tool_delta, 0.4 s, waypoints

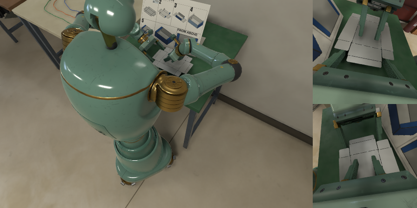R 19 896 846, -53 76 37, 57 0 82, 40. L -39 918 887, 67 58 -47, -57 0 -82, 110. Base. Camera 942, -5 86 50, 100 6 0

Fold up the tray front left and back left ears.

R495499509500499501501 L511499494500500501500 B500500500
